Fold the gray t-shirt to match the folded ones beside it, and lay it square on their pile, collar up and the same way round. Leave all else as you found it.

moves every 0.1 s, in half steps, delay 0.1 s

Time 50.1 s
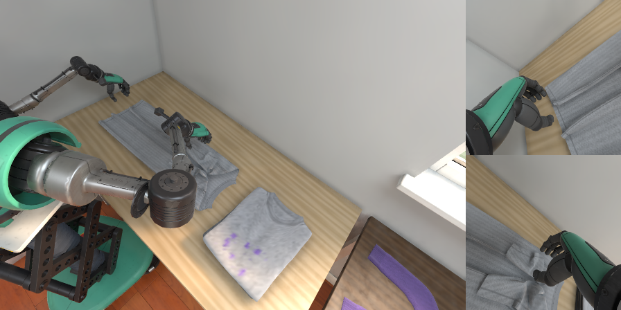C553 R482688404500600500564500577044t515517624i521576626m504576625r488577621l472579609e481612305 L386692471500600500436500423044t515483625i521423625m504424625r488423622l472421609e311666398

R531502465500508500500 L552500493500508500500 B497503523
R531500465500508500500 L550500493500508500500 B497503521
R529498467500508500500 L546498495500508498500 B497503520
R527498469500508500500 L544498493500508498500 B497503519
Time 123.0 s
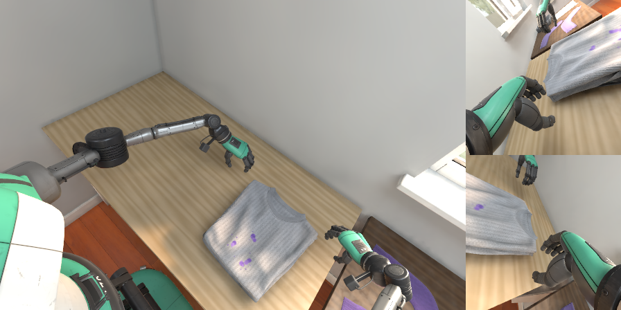C553 R603689304497599515479485597050t515514624i521579625m504579625r488580622l473582609e547631226 L527689378513599494408515536051t532478625i522411625m504414627r487418622l472418609e427637351

Lt521432456i505456475m500443477r496447482l490469484
Lt489443461m501464478r497459481l492472483
Lt483466475i501490491r498479487l495481485
Lt489487490i500496496m500494494r499490491l497490490
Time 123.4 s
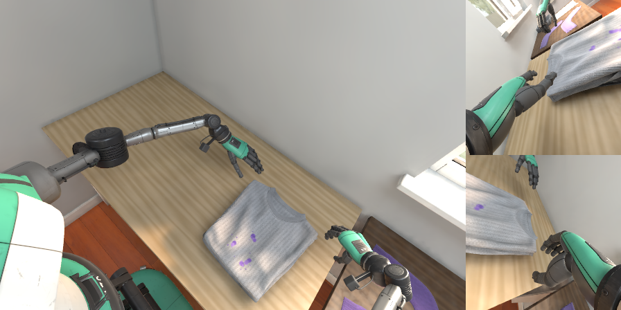C553 R603689303497599515479485597050t515514624i521579625m504579625r488580622l473582609e547631225 L527689378513599494408515536030t560399576i527358599m505350605r483362604l462382591e427637351

Lt496497498m500497497r499493493l498495494
L498500500500500498500
L496504502t498500501l500499499
L492510504500502498500
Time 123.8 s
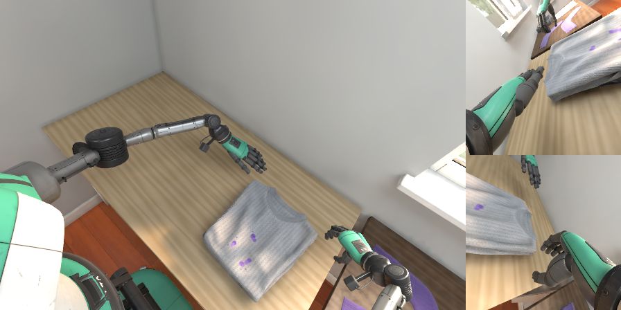C553 R603689303497599515479485597050t515514624i521579625m504579625r488580622l473582609e547631225 L527689378514599494408515537030t556396574i527356597m504347602r482356598l460377585e427637352

L488514504502504498500
L484518506502504496500
L480524508502504494500
L476532507500506494500
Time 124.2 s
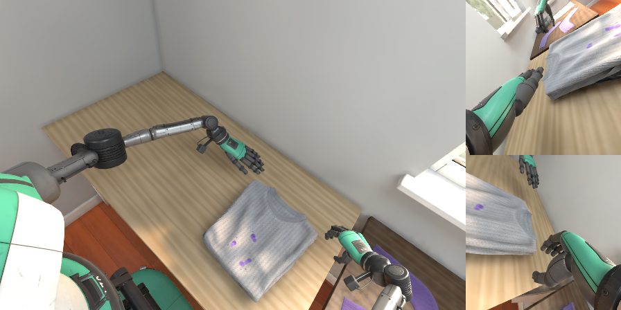C553 R603689303497599515479485597050t515514624i521579625m504579625r488580622l473582609e547631225 L524694380517598495410517539030t555396575i527356597m504347602r482355598l460377585e424639352

L474538507502506494500
L472548509502506492500
L470554509502506490500
L468558507502506490500e484524496
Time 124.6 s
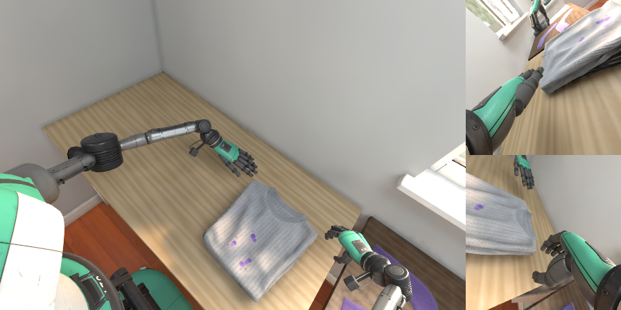C553 R603689303497599515479485597050t515514624i521579625m504579625r488580622l473582609e547631225 L518703381522597495413522543030t555396575i527356597m504347602r482355598l460377585e421645350

L470558507504506490500
L472558505504506492500
L480554500504504494500
L488548498502502496500
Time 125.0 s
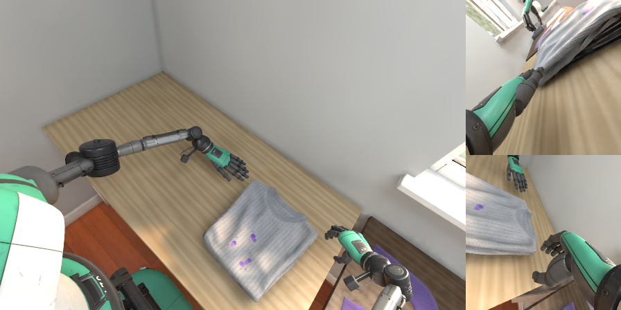C553 R603689304497599515479485597050t515514624i521579625m504579625r488580622l473582609e547631225 L513715382528596497416526547030t555396575i527356597m504347602r482355598l460377585e419649348

L496540494
L504532490
L504524490
L506518490
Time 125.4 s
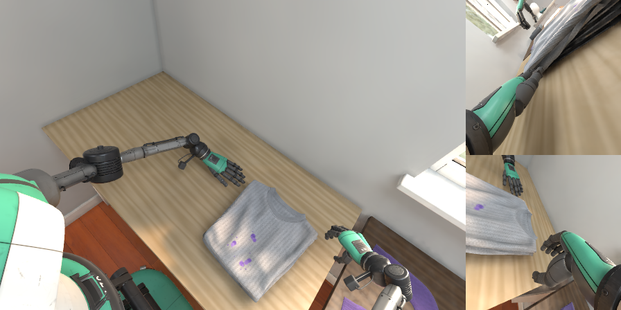C553 R603689303497599515479485597050t515514624i521579625m504579625r488580622l473582609e547631225 L513722381529596497416527548030t555396575i527356597m504347602r482355598l460377585e423652346

L504512494
L504508494
hold
hold
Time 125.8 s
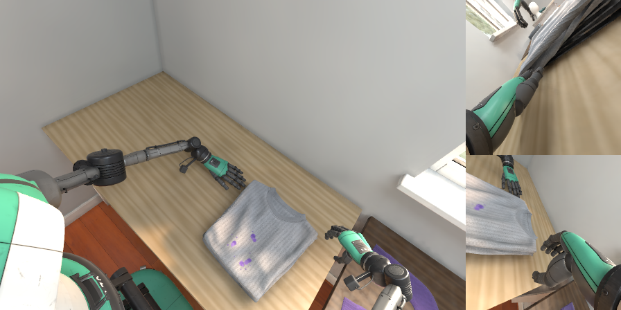C553 R603689303497599515479485597050t515514624i521579625m504579625r488580622l473582609e547631225 L514724380529596497416527548030t555396575i527356597m504347602r482355598l460377585e425652345

hold
hold
L502500500
L504500498
L508500492
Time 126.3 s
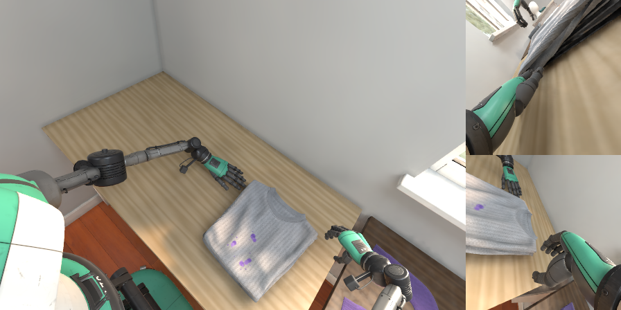C553 R603689303497599515479485597050t515514624i521579625m504579625r488580622l473582609e547631225 L515724380529596497416527547030t555396575i527356597m504347602r482355598l460377585e425652344

L510500490
L512500486
L516498484
L520498480
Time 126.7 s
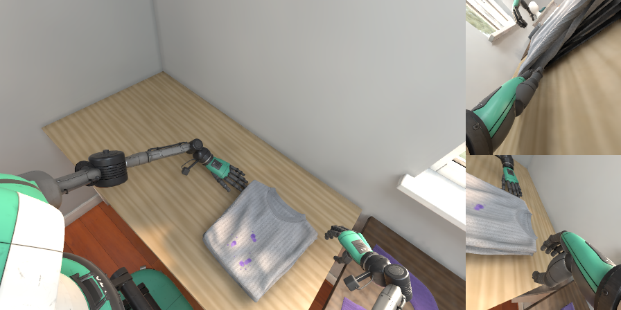C553 R603689303497599515479485597050t515514624i521579625m504579625r488580622l473582609e547631225 L517724377529596497416527547030t555396575i527356597m504347602r482355598l460377585e426653344

L522496481
L521494478
L521490478
L521490478
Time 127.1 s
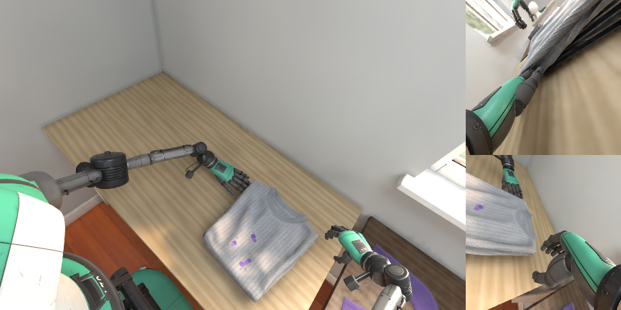C553 R603689304497599515479485597050t515514624i521579625m504579625r488580622l473582609e547631225 L521723373529596497416527547029t555396575i526356597m503347603r482355598l460377585e426653343

L518492480
L514496484
L512498486m502499499
L508498490
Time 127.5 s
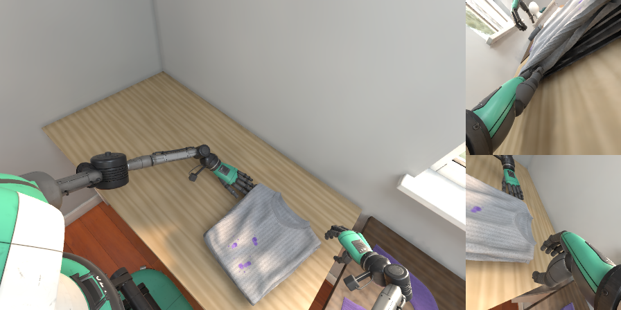C553 R603689304497599515479485597050t515514624i521579625m504579625r488580622l473582609e547631225 L525722370529596497416527547030t555396575i526356597m503347602r482355598l460377585e427653342

L506498494m502499499
L502500498m502499499
Li501500500
hold
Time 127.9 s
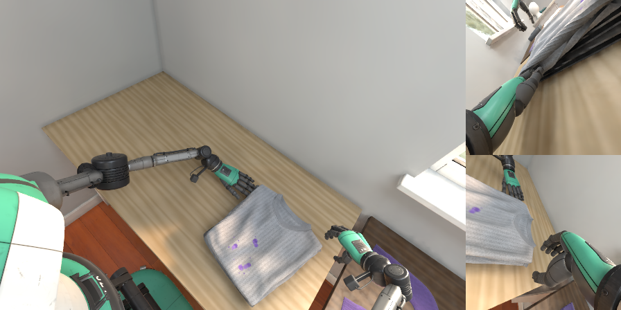C553 R603689304497599515479485597050t515514624i521579625m504579625r488580622l473582609e547631225 L525722369529596497416527547030t555396575i527356597m504346602r482355598l460377585e428653342

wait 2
R500500498500502500500t500495500i500506500m500506500r500505500l500505500
R498500496500504500500t500489500i500511500m500511500r500511500l500510499 Li501501499
R498500496498506500500t500484500i500516500m500516500r500516500l499513497
R496500496498506500500t500482500i500517500m500517500r500517500l499513495 Lm502500499
R496500496498508500500t500484499i500516499m500516500r500514500l500509496 Li501501500
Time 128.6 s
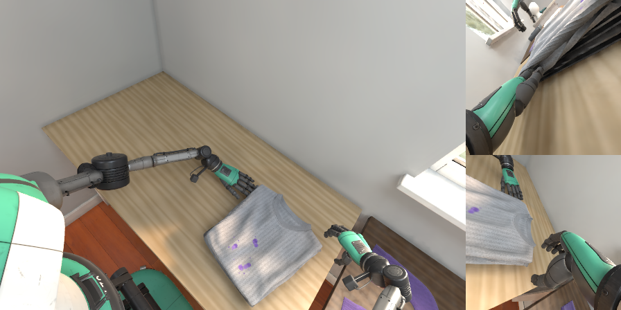C553 R603689303497599514482486597082t515498625i521596626m504595625r488596622l472594607e548631222 L525722369529596497416527547029t555396575i527357596m504347602r482355598l460377585e428653342

R496500494500510502500t500489498m500511500e507494474 Li500499501
R496498492500510502500r500506500l500507497 Lm502499500
R496498492498512502500l499505497
R494500492496514502500
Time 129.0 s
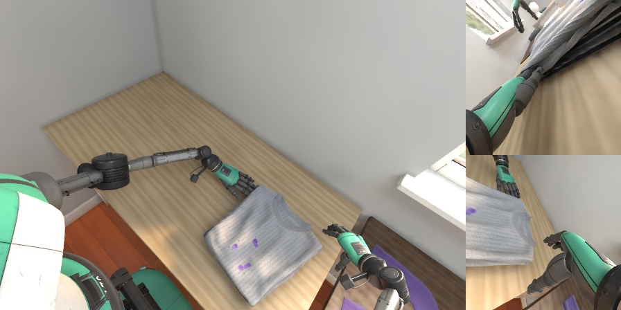C553 R602689302497599513489487599096t515488623i521606624m504606625r488606622l473602604e549630216 L525722369529596497416527547030t555396575i527356597m505346601r482355598l460377585e428653342

R492500490498516504500 Lm501501501
R492500490498518504500 Lm501500499
R492502488498520504500 Li500500499m501500499
R490504488498524504500 Lm501500500
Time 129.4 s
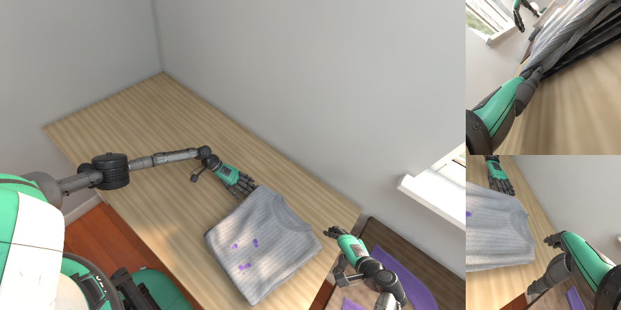C553 R600689300496599511503489599096t515487623i521606624m504606625r488607622l472602604e549630209 L525722369529596497416527547030t555396575i527357597m505346601r482355598l460377585e428653342

R490504486498526506500
R490502486498526506500 Lm501501501
R490502486498528506500
R490504486498528506500 Li500500501
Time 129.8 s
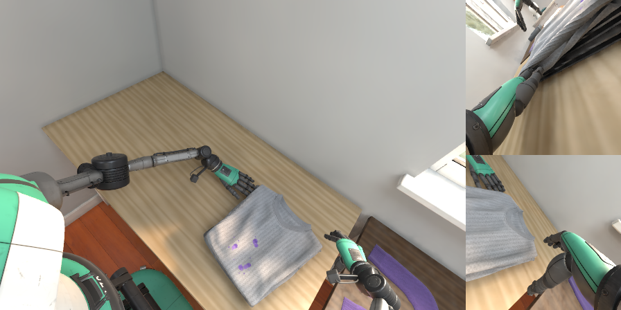C553 R598690297495599511522491597096t515487623i521606624m504606625r488607622l472602604e549628202 L525722369529596497416527547030t555396575i527356596m505346601r482355598l460377585e428653342

R490506486496530506500
R490508486496530506500
R490508486498532508500 Lm500501501
R490510486500532508500 Li500500499
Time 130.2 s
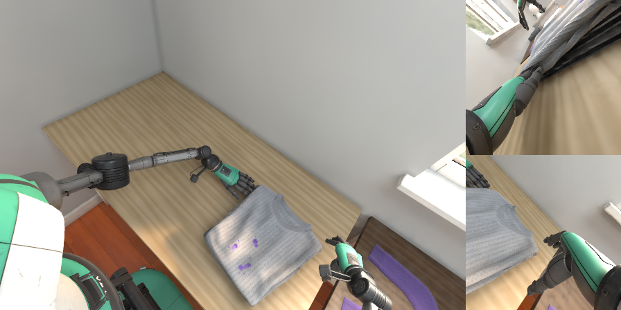C553 R597691294493599510540494591096t515487623i521606624m504606625r488607622l472602603e548626197 L525722369529596497416527547030t555396575i527356597m505346601r482355598l460377585e428653342

R490512486500534508500
R490518486500534508500
R492522486500534510500l500502499e498492488 Lm501500501
R492528488502532510500
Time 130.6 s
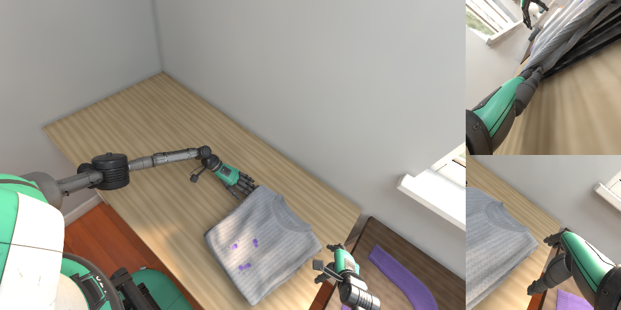C553 R595695291490599512561497579096t515487623i521606624m504606625r488607622l472602603e548625193 L525722369529596497416527547030t555396575i527356596m504347602r482355598l460377585e427653342

R494528490502528508500 Li500500501
R494530492500522506500
R496530492500516502500 Lm500501501
R496530496500510502500
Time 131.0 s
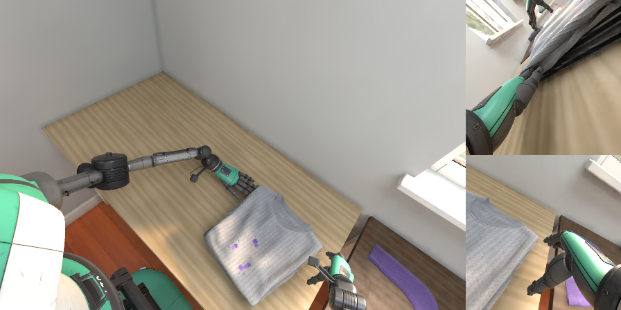C553 R593701289487598515575500566096t515487623i521606624m504606625r488607622l472604602e547626193 L525722369529596497416527547030t555396575i527356597m505346602r482355598l460377585e427654342

R496532498500506502500
R496532500500504500500 Li500500499
R496532500500504498500
R496530500500504500500
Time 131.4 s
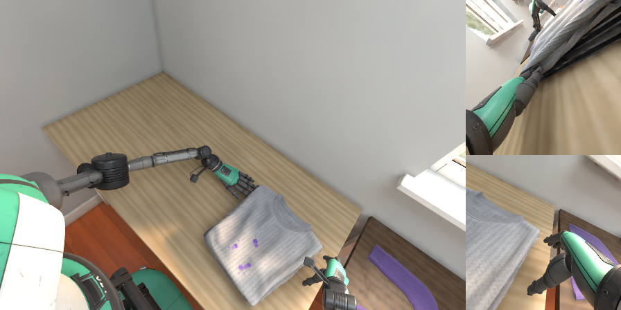C553 R592708289488598515578500563096t515487623i521605624m504606625r488607622l472604602e547628194 L525722369529596497416527547030t555396575i527357597m504347602r482355598l460377585e427654342

R496526502
R496524502
R498520502 Li500500501
R498516500
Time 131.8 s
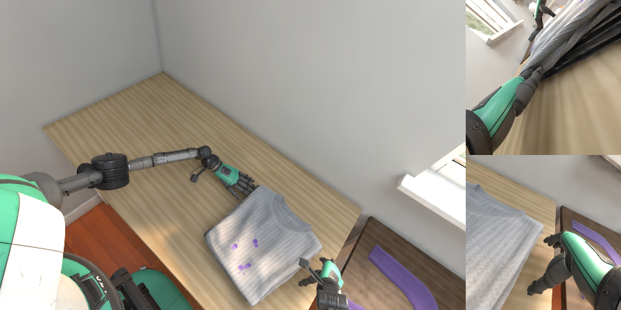C553 R592713289487598515578500562096t515487623i521606624m504606625r488607622l472604602e547630196 L525722369529596497416527547030t555396575i527356596m504347602r482355598l460377585e427654342

R498514500
R498510500
Li500500499
Lm500501500
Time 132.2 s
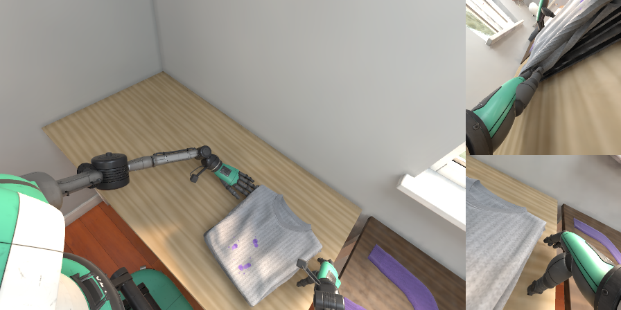C553 R591715289487598515578500562096t515487623i521605624m504606625r488607622l472604602e547631196 L525722369529596497416527547030t555396575i527356597m504347602r482355598l460377585e427654342

hold
hold
Li500500501
R502498500
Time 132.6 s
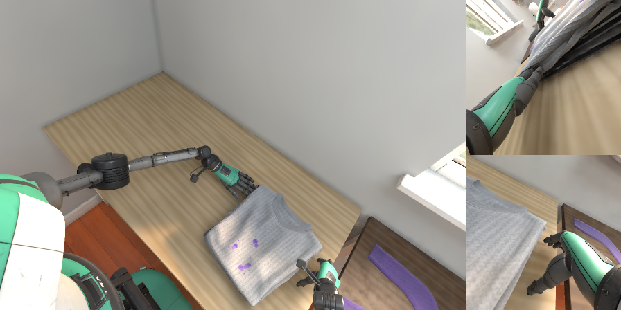C553 R591715289487598515578500562096t515487623i521605624m504606625r488607622l472604602e547631196 L525722369529596497416527547030t555396575i527356596m504347602r482355598l460377585e427654342

hold
R500498500 Lm501500501
Li500499498
R500498500
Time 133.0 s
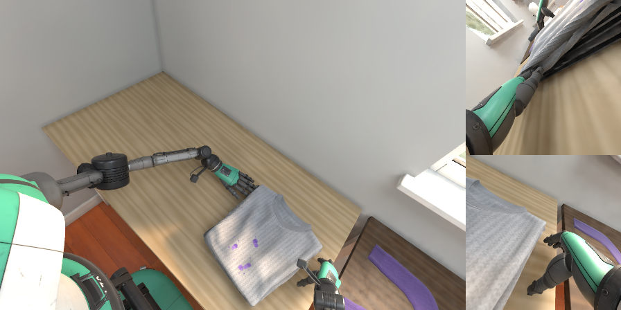C553 R592715289487598515578500562096t515487623i521606624m504606625r488607622l472604602e547631196 L525722369529596497416527547030t555396575i526356597m504347602r482355598l460377585e427654342

Li501500499
Li500501500
Li500501501
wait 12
Lm500500499
hold
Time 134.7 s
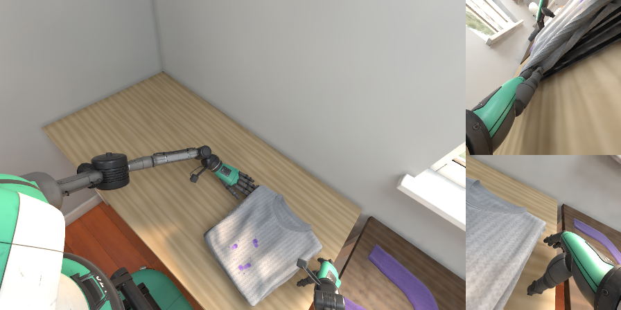C553 R592715289487598515578500562096t515487623i521606624m504606625r488607622l472604602e547631196 L525722369529596497416527547030t555396575i527357596m504347602r482355598l460377585e427654342

hold
hold
hold
Lm501500501
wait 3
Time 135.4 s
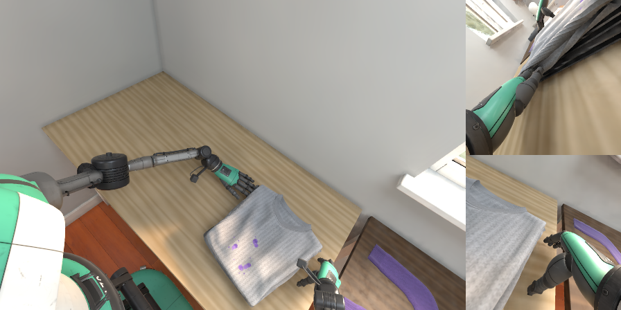C553 R592715289487598515578500562096t515487623i521605624m504606625r488607622l472604602e547631196 L525722369529596497416527547030t555396575i527357596m504347602r482355598l460377585e427654342

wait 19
Lm500500499
hold
hold
hold
hold
Lm501500501
hold
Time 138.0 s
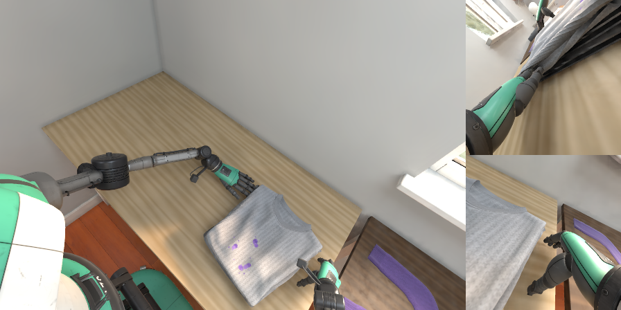C553 R592715289487598515578500562096t515487623i521606624m504606625r488607622l472604602e547631196 L525722369529596497416527547030t555396575i527357596m504346601r482355598l460377585e427654342

hold
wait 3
R498500502
hold
R496500504 L500498498
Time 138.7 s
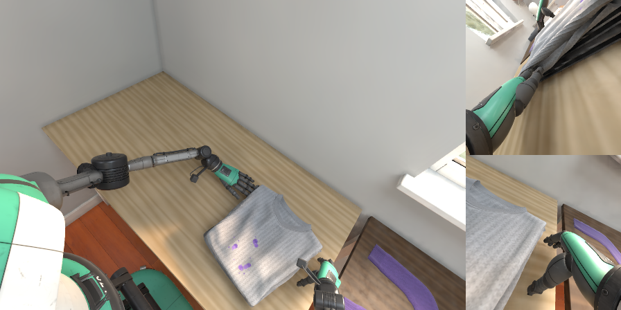C553 R591715290487598515578500562096t515487623i521606624m504606625r488607622l472604602e547631196 L525722369529596497416527547030t555396575i527357596m504347602r482355598l460377585e427654342

R494498504
R490498508
R490500510500498498500 L502496500
R488500512
